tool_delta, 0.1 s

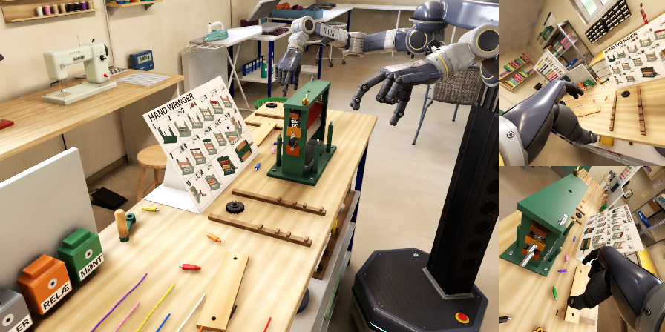R 149 408 1374, -1 100 0, -51 -1 -86, 53, tips 15 0 124, 15 93 126, 6 43 74, -10 40 66, -21 39 60. L 275 283 792, -41 91 -4, 90 42 10, 86, tips 15 4 124, 24 -97 125, 6 -98 126, -10 -40 66, -21 -39 59. Base. Camera 600, 0 47 88, 100 0 0

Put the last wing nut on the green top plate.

R493463534501501494500t500500500i500500500m500500500r500500500l500499500 L500500500500500500499t500501500i500500500m500500500r500500500l500500500 B500500500
